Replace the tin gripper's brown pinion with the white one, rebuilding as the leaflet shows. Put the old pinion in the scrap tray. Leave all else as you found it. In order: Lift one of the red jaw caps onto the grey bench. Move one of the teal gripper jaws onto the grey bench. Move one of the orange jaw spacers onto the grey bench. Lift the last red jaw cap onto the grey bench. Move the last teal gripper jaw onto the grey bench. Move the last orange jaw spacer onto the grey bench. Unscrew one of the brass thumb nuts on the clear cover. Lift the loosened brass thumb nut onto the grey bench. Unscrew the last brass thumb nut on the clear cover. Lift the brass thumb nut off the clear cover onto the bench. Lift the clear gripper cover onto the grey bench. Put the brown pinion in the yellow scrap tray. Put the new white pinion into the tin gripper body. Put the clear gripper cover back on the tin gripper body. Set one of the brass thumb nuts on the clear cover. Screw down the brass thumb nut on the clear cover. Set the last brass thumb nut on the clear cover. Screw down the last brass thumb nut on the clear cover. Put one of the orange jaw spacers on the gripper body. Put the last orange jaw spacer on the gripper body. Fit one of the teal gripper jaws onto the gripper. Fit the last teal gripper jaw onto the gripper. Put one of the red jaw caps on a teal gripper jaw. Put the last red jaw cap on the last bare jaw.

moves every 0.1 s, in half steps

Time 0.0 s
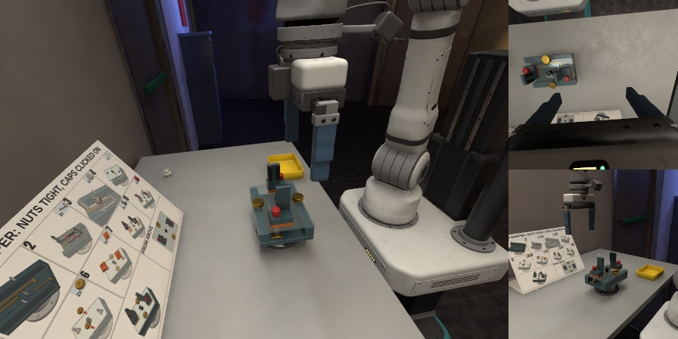C530 R517541324499600500514500401110e588486382

hold
B504500500
B513500500
B520500500
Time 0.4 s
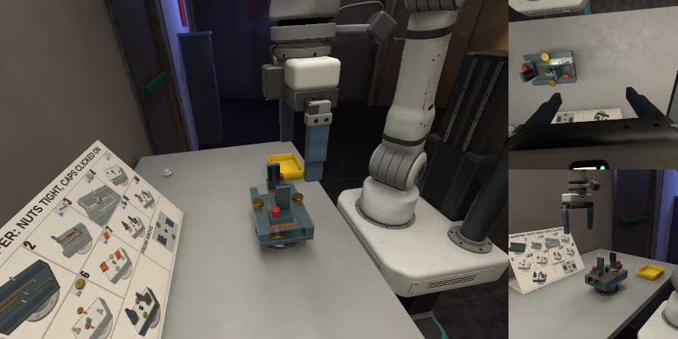C530 R513541324499600500514500401110e586486382

B520500500
B513500500
hold
hold
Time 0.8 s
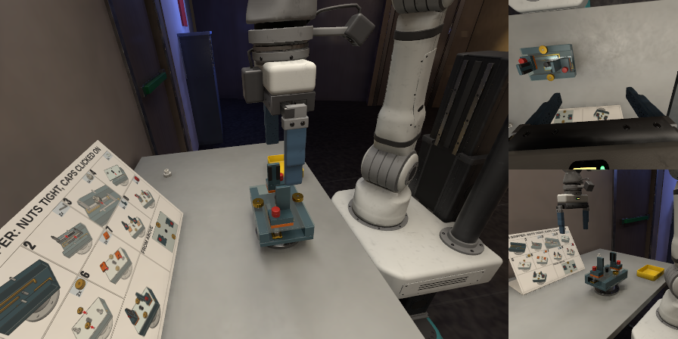C530 R509541323499600500514500401110e580486381

hold
hold
hold
R500522521500540500460
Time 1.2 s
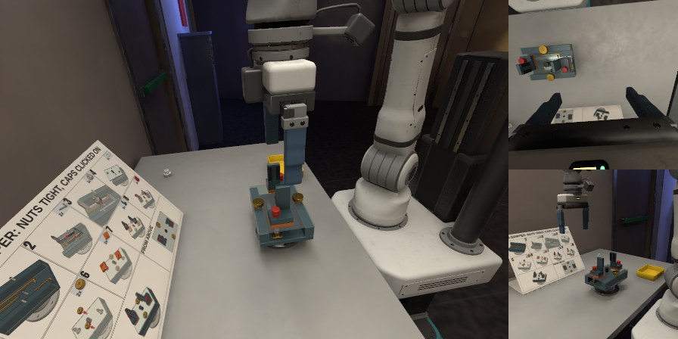C530 R509541323499600500511500401110e580486381

R498546541501580498460
R497566560501602498460
R497578568500612500460
R497582572502616501460
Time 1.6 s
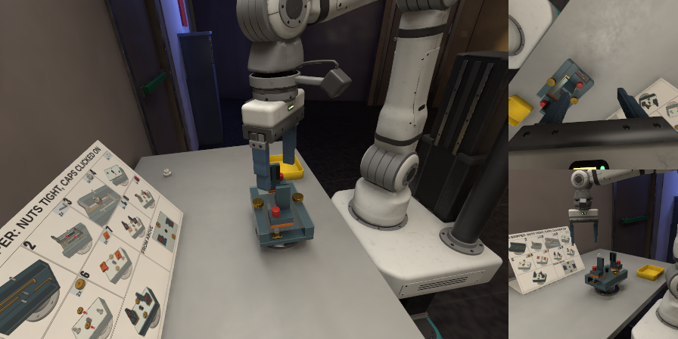C530 R508557336500600500438500422076e585486385

R498580570502614501460
R496566557502606501461
R498546541502592501500
R500522521502556501500
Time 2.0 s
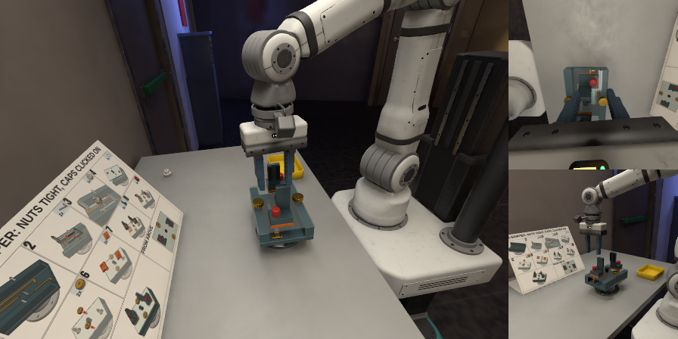C530 R508569347501600500401501483040e587486387

R500506506500520500500
hold
hold
R500520500
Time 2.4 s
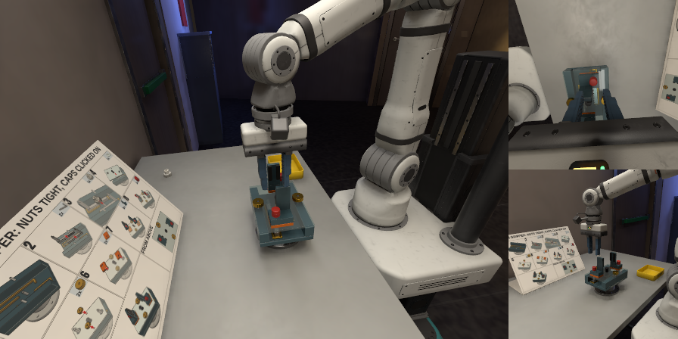C530 R508570348500600500401500487032e587486387

R500544500
R500566500
R500574500
R500562500
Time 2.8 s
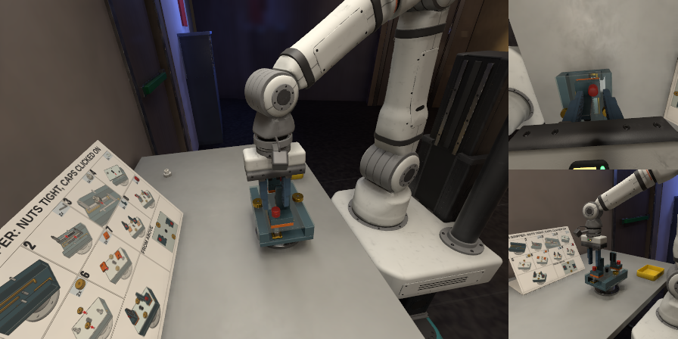C530 R508584348501600500401501486032e583486385

R500542500
R502520501
hold
hold
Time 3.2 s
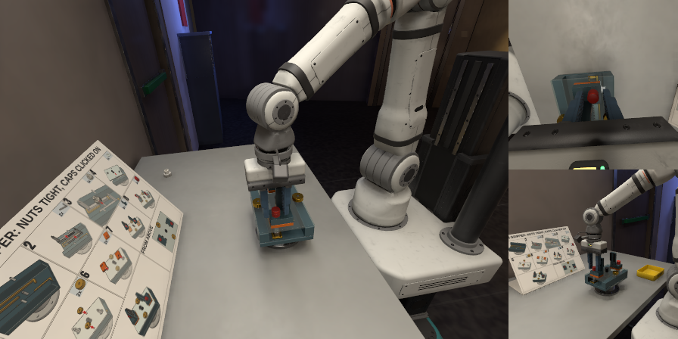C530 R508588348500600500401500486032e581486384

R500500500500500500468
hold
hold
hold
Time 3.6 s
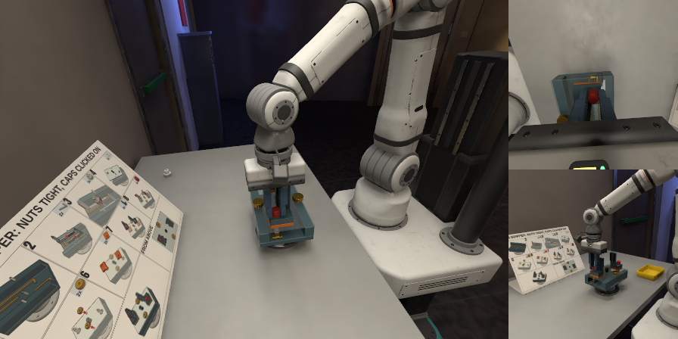C530 R508588347500600500401500486018e581486384

hold
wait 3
R501478498
R500462492
R501470469
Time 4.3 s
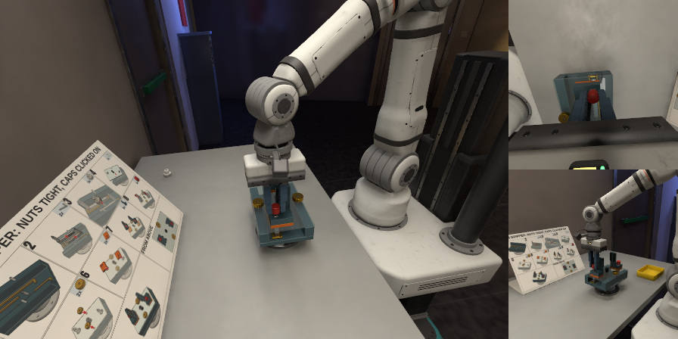C530 R508584347500600500401500486018e582486385

R501498446
R501534434
R503562434
R502580444
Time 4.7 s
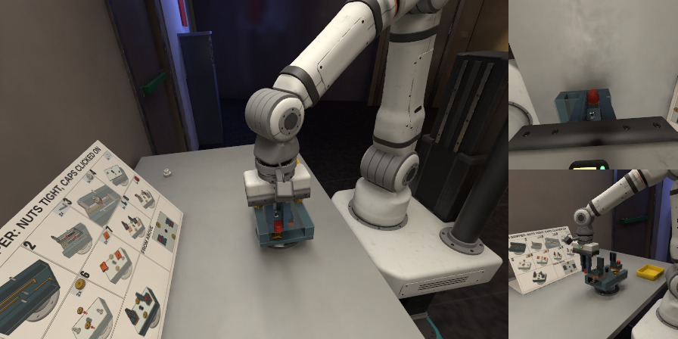C530 R508589334500600500401501486018e575487379

R502590457
R502596471
R501594484499502502500
R500576492
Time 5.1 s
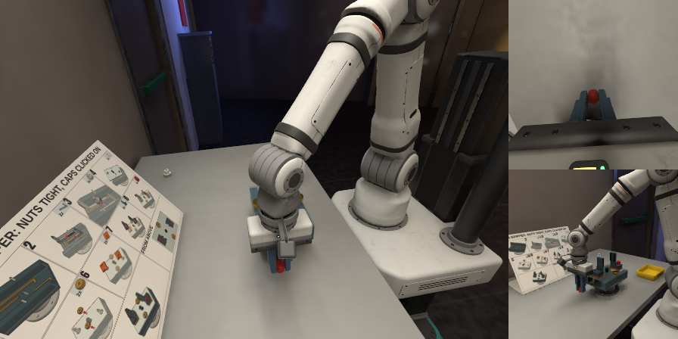C530 R508609327500600500401500487018e564490369

R501554496
R502534501
R500520500
R500510500
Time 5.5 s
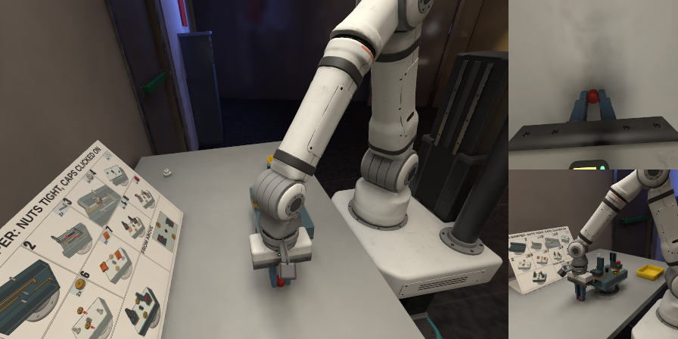C530 R508617327500600500401500487018e559492365

hold
hold
R500504500
R500500500500500500514
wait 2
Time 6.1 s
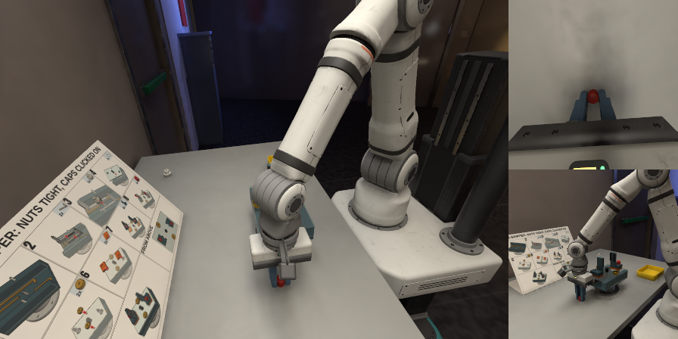C530 R508617327500600500401500487018e559492365

hold
hold
hold
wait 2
R500472500
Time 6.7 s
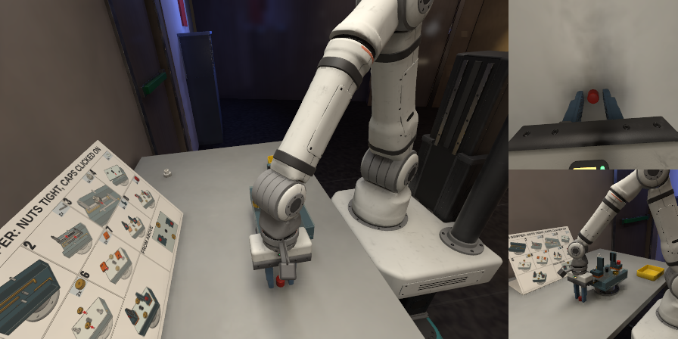C530 R508617327500600500401500487032e559492365

R499444502500500500533
R502418509
R500404515
R503400526
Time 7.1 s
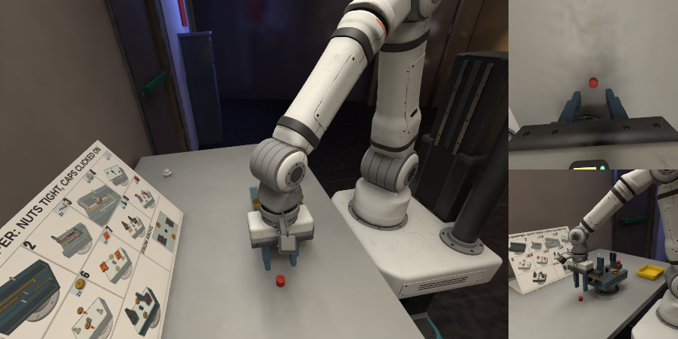C530 R508602328500600500401500487046e568489373

R503406538
R505420560
R505440574
R507480577
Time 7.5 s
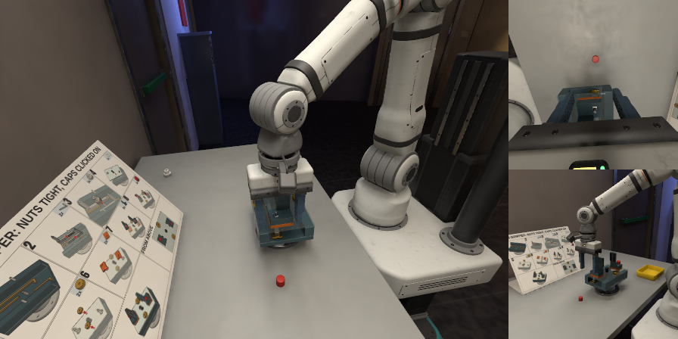C530 R510584340500600500401500487065e581486383

R505516566
R503540540
R502542515
R499528502
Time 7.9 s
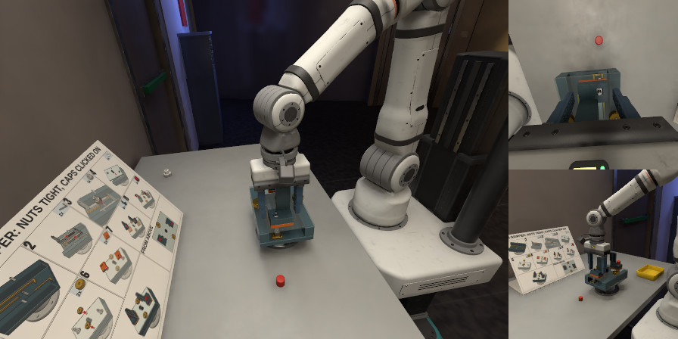C530 R511590349500600500401500487065e583486385

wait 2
R500500500
R500500500500500500460
R500500500500500500460
R502500501500500500460
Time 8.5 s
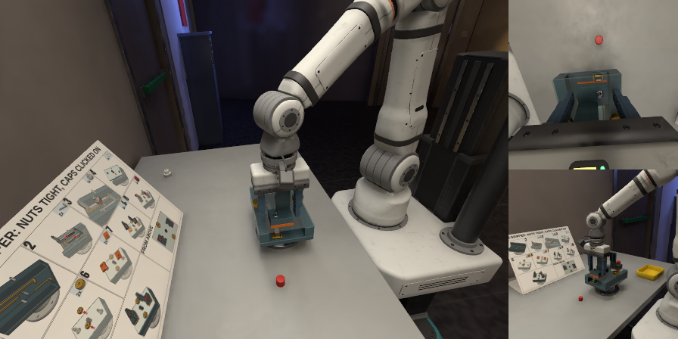C530 R511592349500600500401500487065e582486385

hold
R500500500
hold
hold
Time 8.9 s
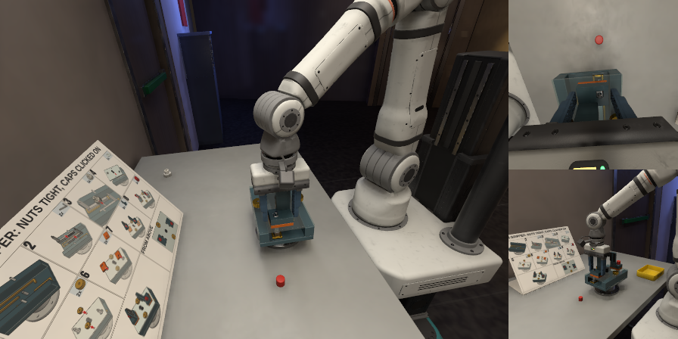C530 R511592349500600500401500487053e582486385

R500500500500500500460
R500500500500500500460
R500500500500500500490
R500500500500500500490
R500500500500500500490
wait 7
R500476500
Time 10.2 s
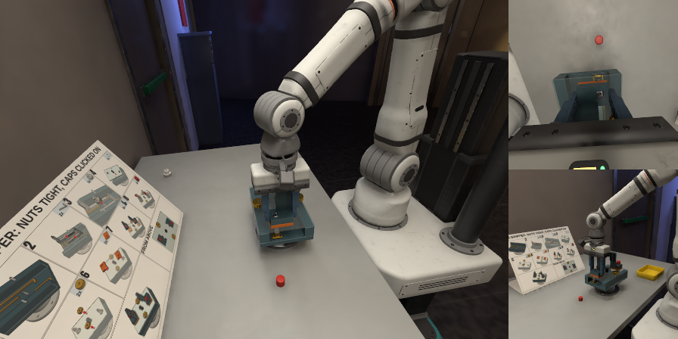C530 R511592349500600500401500487049e582486385

R500450500
R502432499
R507432492
R524456469
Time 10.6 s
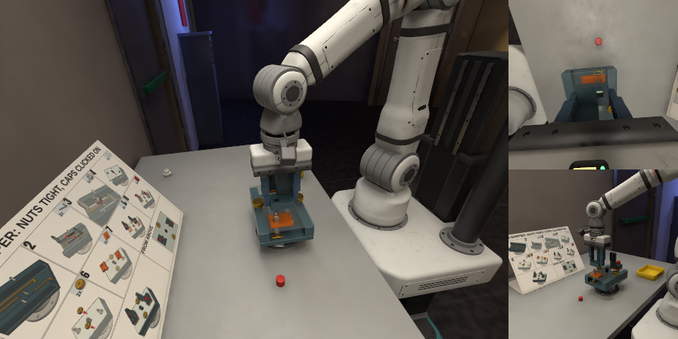C530 R511579349500600500401500487049e588486387

R544492444
R556528431
R558556430
R549580439
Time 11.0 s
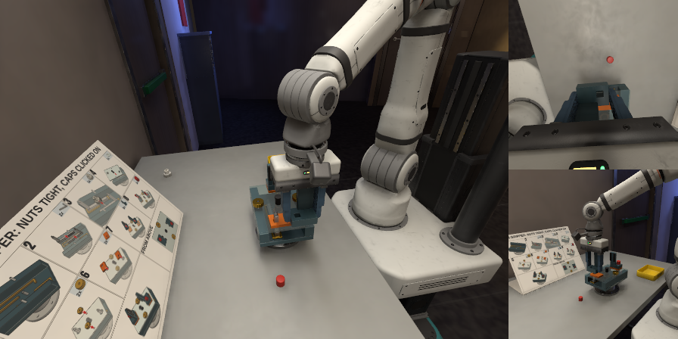C530 R522583335500600501401500487049e587486387

R539596453
R528606469
R519608478
R510596488
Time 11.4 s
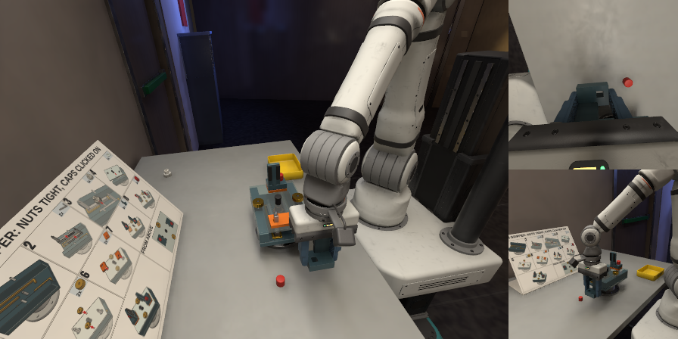C530 R528605328500600501401500487049e578487377

R504576495
R502550499
R502528501
R501512502
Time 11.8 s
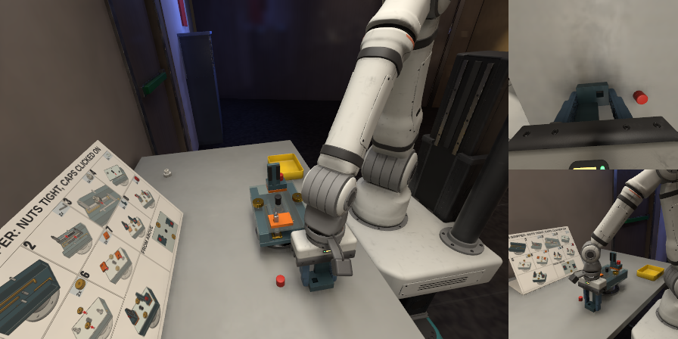C530 R528617327500600500401500487049e571489370

hold
hold
R500502500500500500515
hold
hold
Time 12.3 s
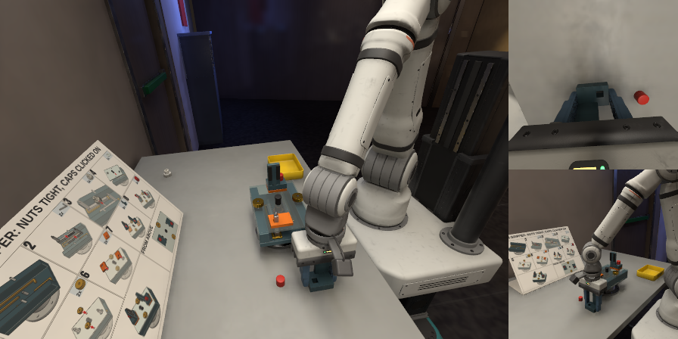C530 R528617327499600500401499487051e571489370

hold
hold
hold
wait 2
R500470500
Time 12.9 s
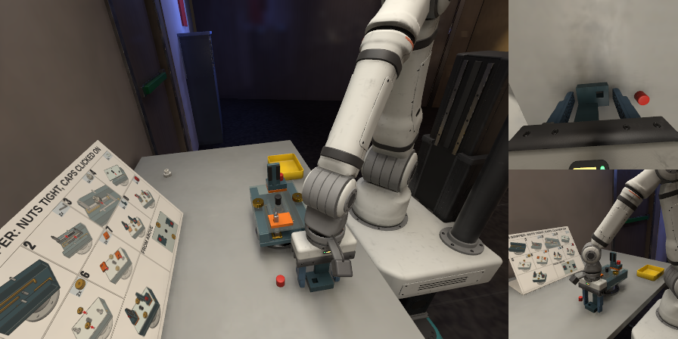C530 R528618327500600500401500487064e571489370

R500440500500500500503
R499414502
R497400503
R491392510501500498495
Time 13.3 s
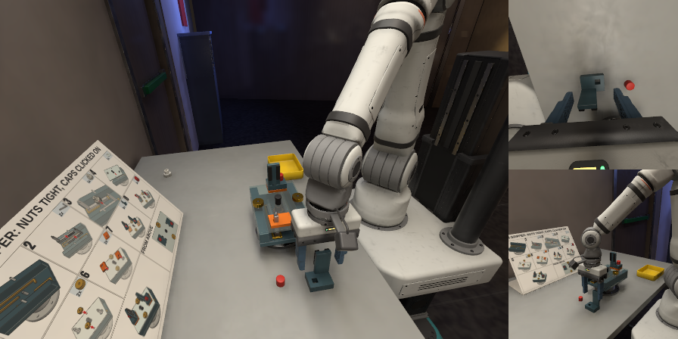C530 R528601327499600500401499487067e580486380

R487394517
R472406531
R459422548
R443456565
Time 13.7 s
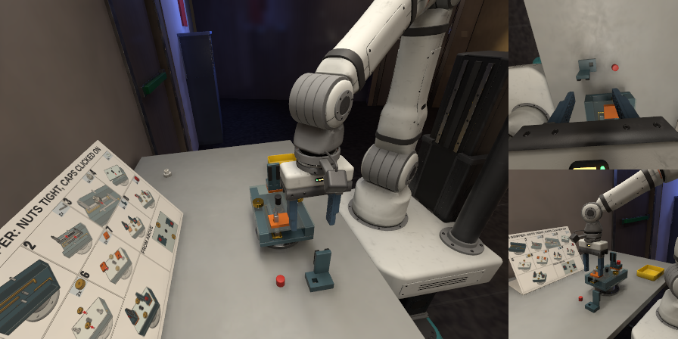C530 R523580334500600500401500487062e588486388

R437494573
R443540567
R458570550
R477574529
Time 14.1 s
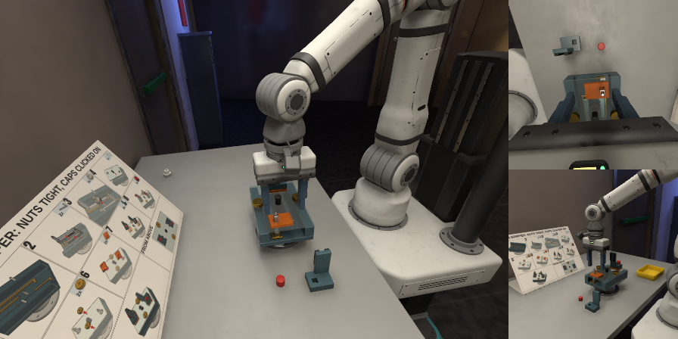C530 R512586347501600500401501487062e584486386

R490558512
R499532504
hold
R500502500
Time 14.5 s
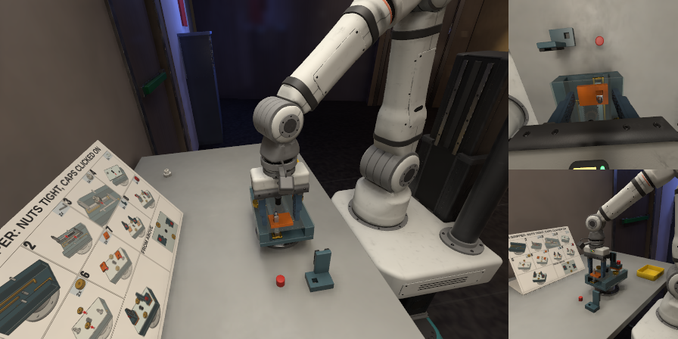C530 R511594349500600500401500487062e580486384

hold
hold
hold
R502500501500502500460
R500500500500502500460
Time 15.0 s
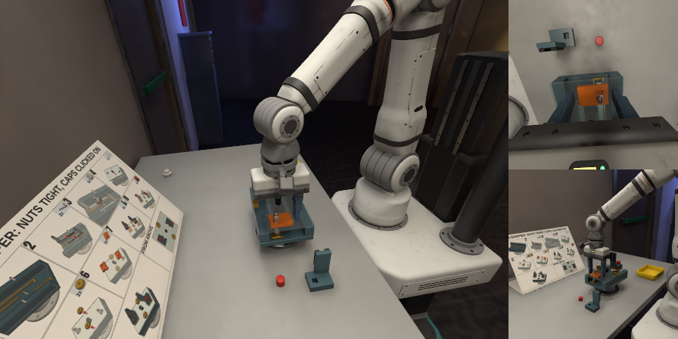C530 R511594349500600500401500488061e580486384

R500500500500500500460
R500500500500500500460
R500500500500500500460
R500500500500500500490
R500500500500500500490
R500500500500500500490
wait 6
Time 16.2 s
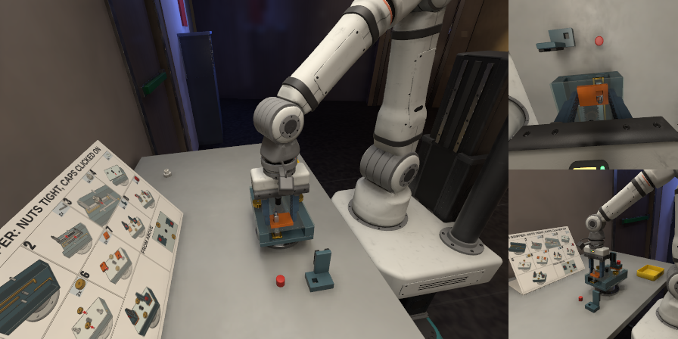C530 R511594349500600500401500488049e580486384

R500478500
R500456500
R500440500
R495436503
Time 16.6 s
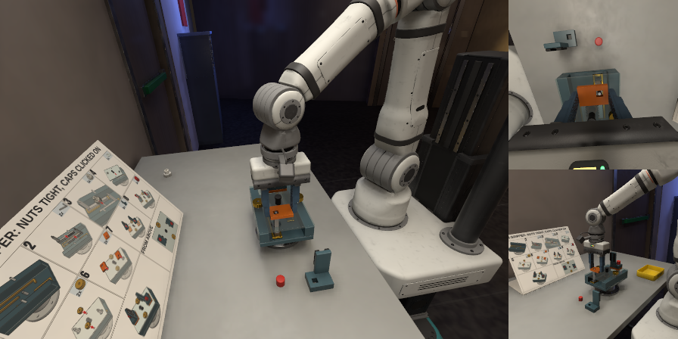C530 R511586349500600500401500488049e584486386

R478444518
R457460533
R436486548
R425510557
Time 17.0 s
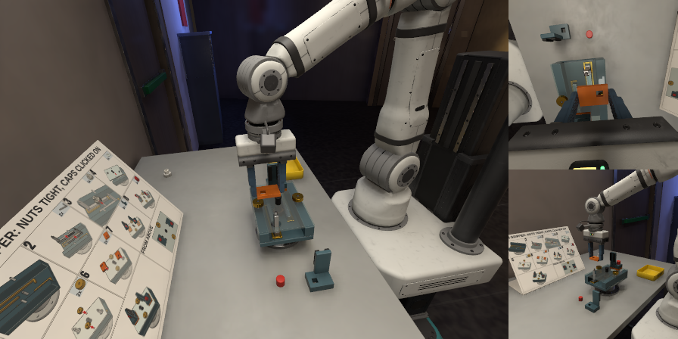C530 R502578355501600500401501488049e583486386

R422528560
R422540558499498502500
R428554554
R433566549
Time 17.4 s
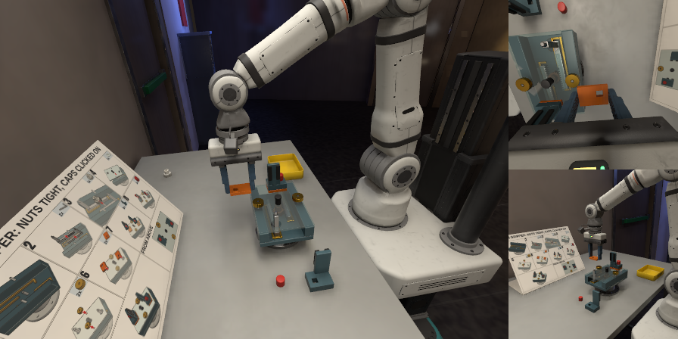C530 R487586368501600499401501487049e568488384

R443576544
R451584538
R462592529
R473594519
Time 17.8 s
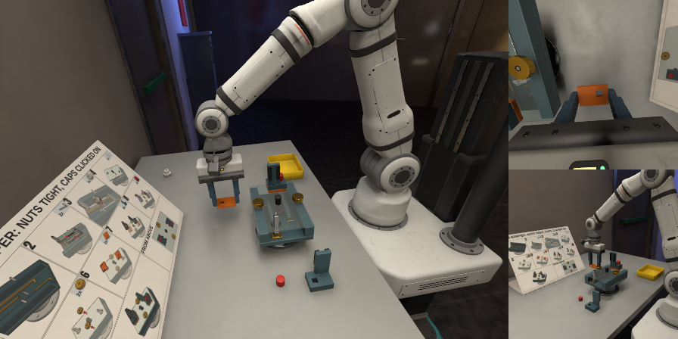C530 R476603376501600500401501487049e552492384

R486580511
R494560505
R499538502
R502524501
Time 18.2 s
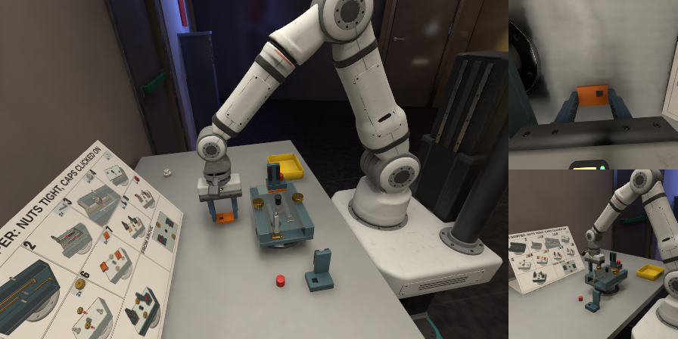C530 R474617378500600500401500487049e542497383

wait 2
R500504500
hold
R500504500500500500514
hold
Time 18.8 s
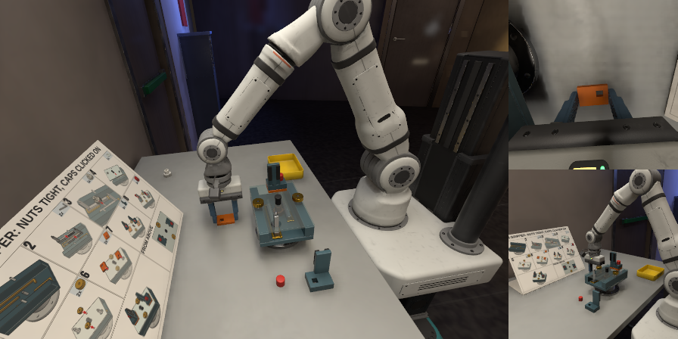C530 R474618378500600500401500487051e542497383

hold
hold
hold
hold
R500474500
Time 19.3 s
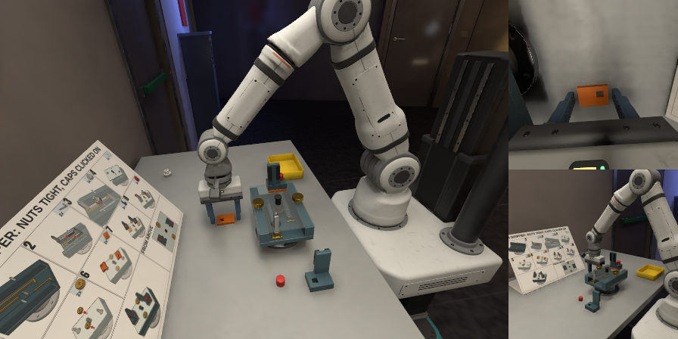C530 R474618378500600500401500487063e542497383

R501446498500500500469
R506420500
R510408501
R514400502
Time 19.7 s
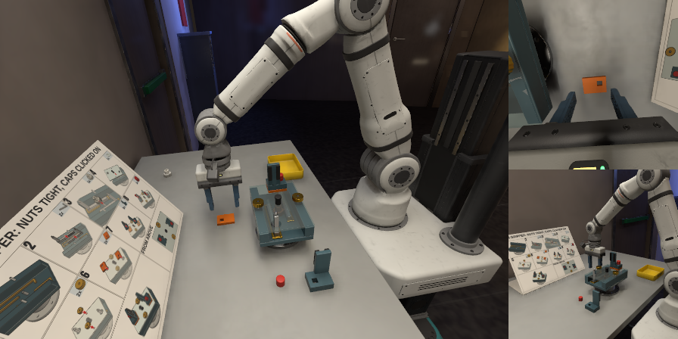C530 R475603378500600500401500487054e552492384

R522400502
R530404505
R538408505
R550414506
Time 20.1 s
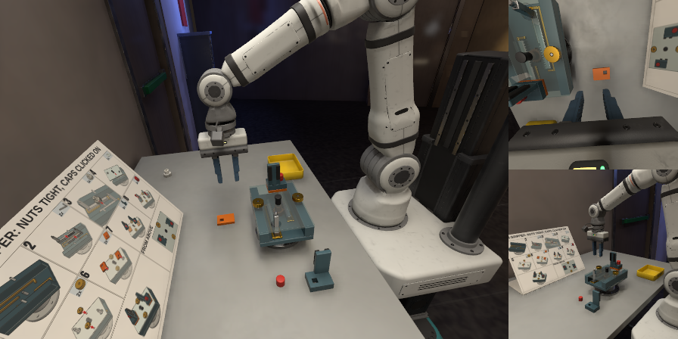C530 R481582379500600500401500487032e566488386

R562422508
R576440512
R588462513
R594484513
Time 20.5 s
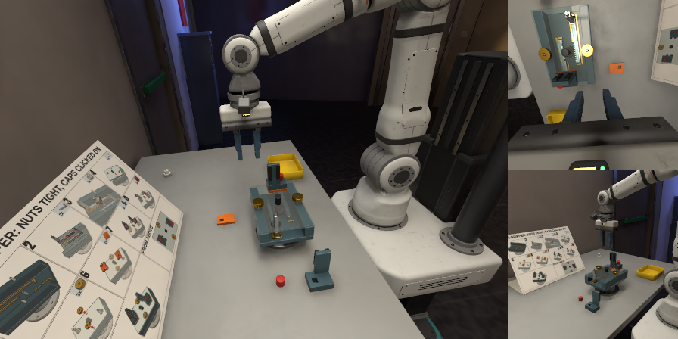C530 R497569381500600500401500487032e586486387

R592502513
R572512509
R546516505
R522512502
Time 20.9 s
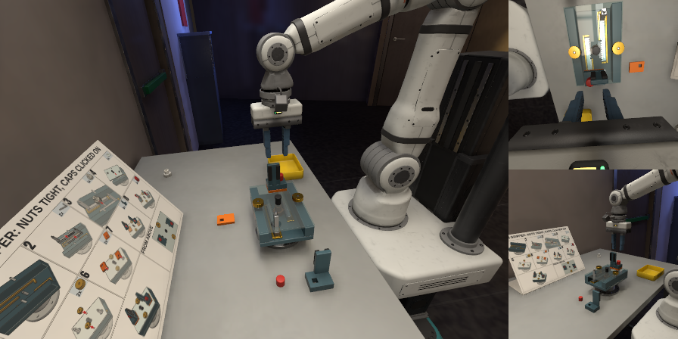C530 R513571382500600500401500487032e601486389

hold
hold
hold
hold
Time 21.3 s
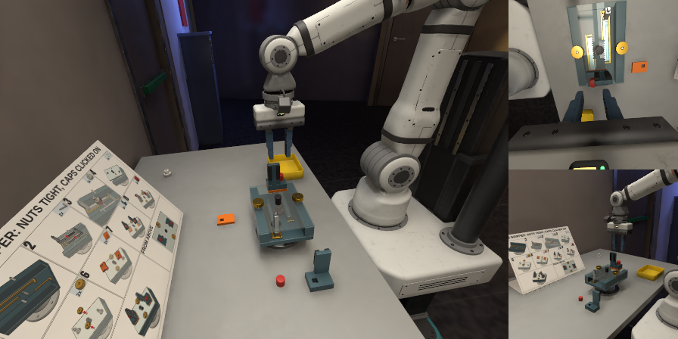C530 R514571382500600500401500487032e602487389

R500518500
R501540498
R501558498
R500566500
